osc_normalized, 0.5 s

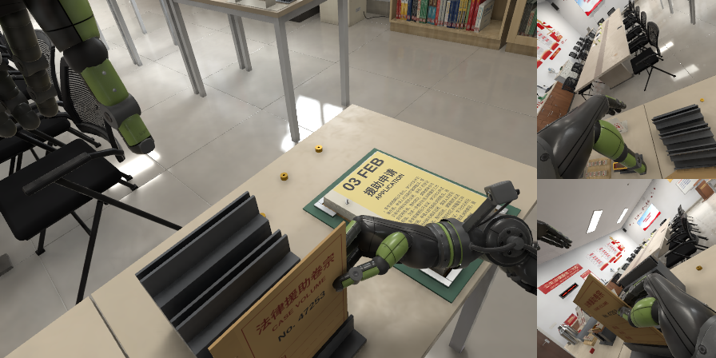R 388 -90 170, 26 97 0, 96 -25 14, 0, tips 18 41 125, 21 53 125, 8 52 126, -13 50 121, -27 50 109. L 515 30 450, 0 0 -100, -100 0 0, 96, tips 15 12 123, 21 -106 124, 4 -106 125, -13 -107 122, -28 -104 102. Camera 270 132 567, 49 -57 -66, -83 -53 -16

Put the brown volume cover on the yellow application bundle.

[-0.003, -0.012, 0.105, -0.005, -0.005, -0.003, 1.00, 0.000, 0.000, 0.000, 0.000, 0.000, 0.000, 0.000, 0.000, 0.000, 0.000, 0.000, 0.000, 0.000, 0.000, 0.000, 0.000, 0.000, 0.000, 0.000, 0.000, 0.000, -1.00, 0.000, 0.000, 0.000, 0.000, 0.000, 0.000, 0.000, 0.000, 0.000, 0.000, 0.000, 0.000, 0.000, 0.000, 0.000]
